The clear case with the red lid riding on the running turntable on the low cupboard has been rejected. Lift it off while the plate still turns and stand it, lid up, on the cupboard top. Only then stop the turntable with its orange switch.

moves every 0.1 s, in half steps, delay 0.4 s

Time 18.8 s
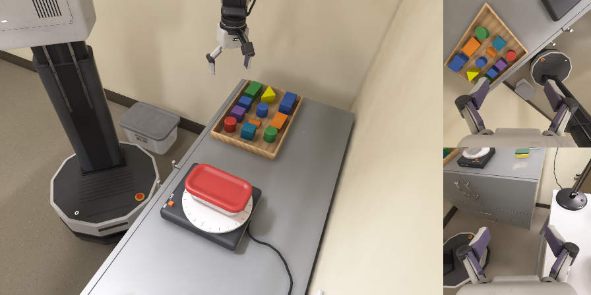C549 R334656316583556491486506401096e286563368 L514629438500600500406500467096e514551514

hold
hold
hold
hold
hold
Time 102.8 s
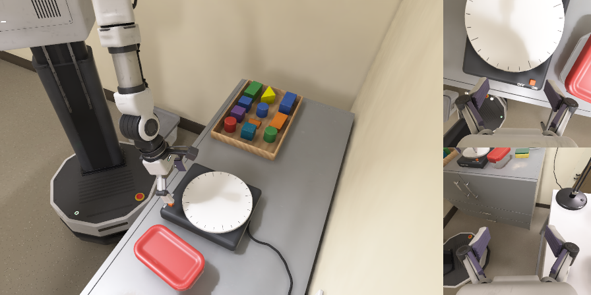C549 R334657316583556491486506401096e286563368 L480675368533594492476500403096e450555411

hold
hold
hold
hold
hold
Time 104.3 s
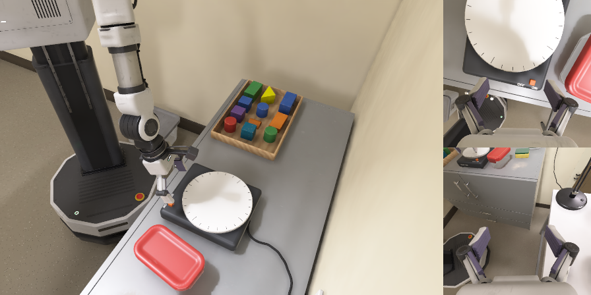C549 R334657316583556491486506401096e286563368 L480675368533594492476500403096e450555411

hold
hold
hold
L502516504
L502532504
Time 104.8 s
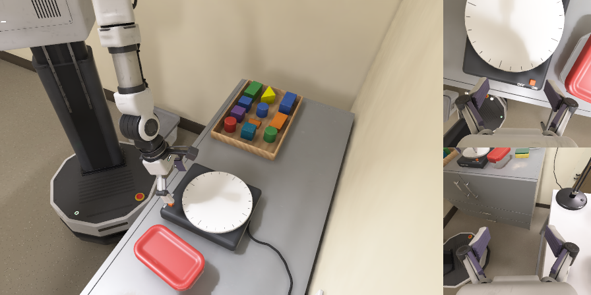C549 R334657316583556491486506401096e286563368 L480675368533594492476500403096e450555411

L502542504502500499500
L502538504
L501526506
L502514510
L504504514
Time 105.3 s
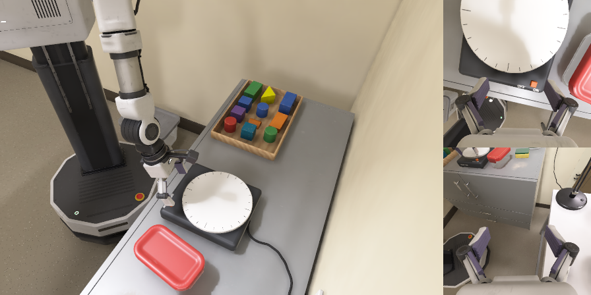C549 R334657316583556491486506401096e286563368 L480678368533594492476500403096e450558411

L507500519
L510498522
L510500522
L509500520
L505500515
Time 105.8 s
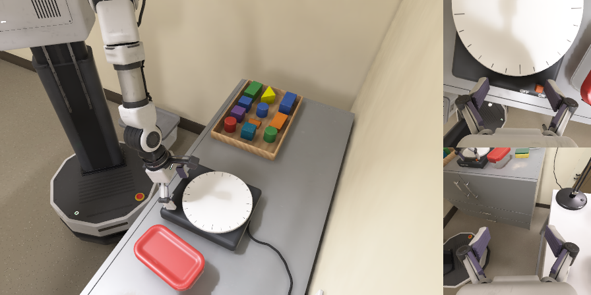C549 R334657316583556491486506401096e286563368 L481684369533594493476501403096e451563410

L502498510
L502496508
L500484504
L499470503
L495448503
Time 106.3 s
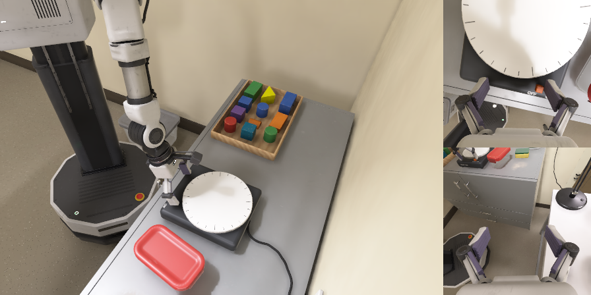C549 R334657315583556491486506401096e286563368 L482684372533594492476501403096e453562410

L489432505
L485416505
L485408505
L487416506500500500500
L490430507
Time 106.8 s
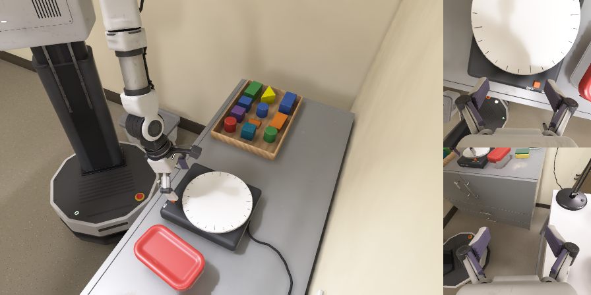C549 R334656316583556491486506401096e286563368 L482678373533594493476501403096e452557412

L494458507
hold
hold
L503500501
hold
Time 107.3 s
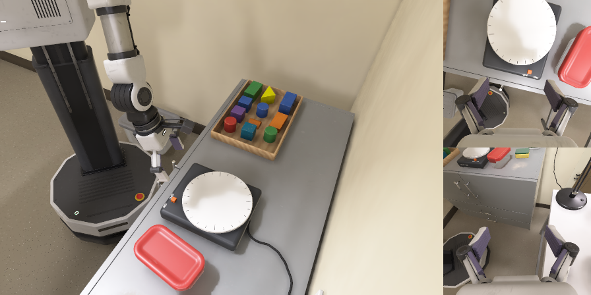C549 R334657316583556491486506401096e286563368 L478657373534594492476500403096e446540417

hold
hold
hold
hold
hold
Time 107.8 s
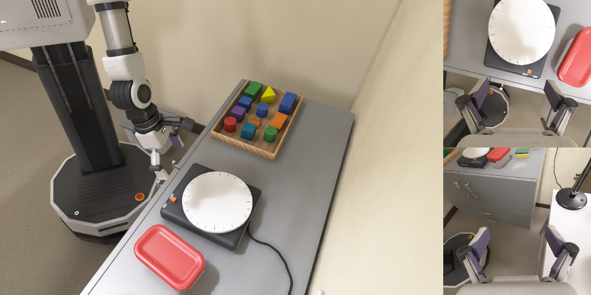C549 R334657316583556491486506401096e286563368 L478656373533594493476501403096e445538418

hold
hold
hold
hold
hold
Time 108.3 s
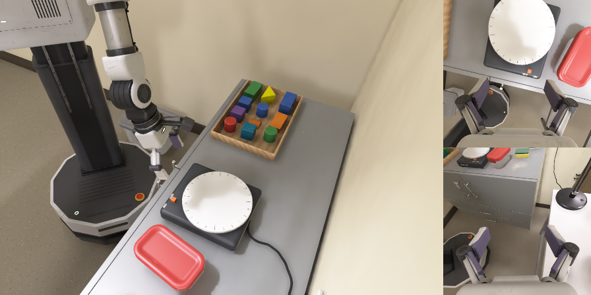C549 R334657316583556491486506401096e286563368 L478656373533594493476501403096e445538418

hold
hold
hold
hold
hold
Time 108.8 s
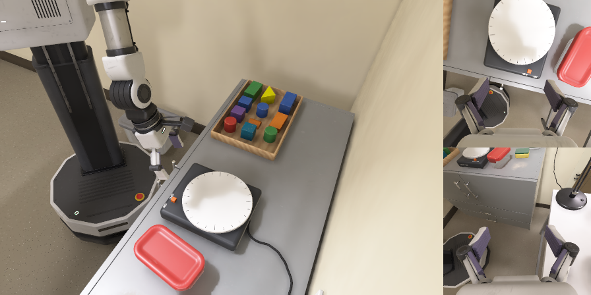C549 R334657316583556491486506401096e286563368 L478656373533594493476501403096e445538418

done
